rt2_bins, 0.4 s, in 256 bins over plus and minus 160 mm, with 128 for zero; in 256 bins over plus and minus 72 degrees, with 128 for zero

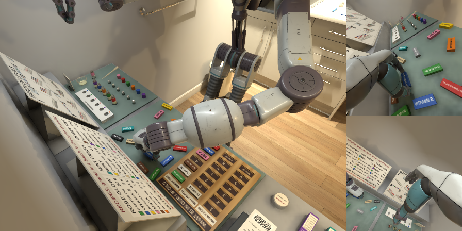R 697 -121 546, 0 0 -100, 100 0 0, 119, tips 21 -13 152, 30 130 154, 6 130 155. L 738 119 37, 0 0 -100, -8 100 0, 32, tips 22 -21 153, 22 -94 154, 9 -54 89. Camera 1001 579 782, -47 -52 -71, -71 70 -4

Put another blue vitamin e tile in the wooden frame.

0 128 128 128 128 128 128 0 128 128 128 128 128 128 128 128 128 117 152 158 128 128 155 218 128 126 128 128 130 128 128 128 123
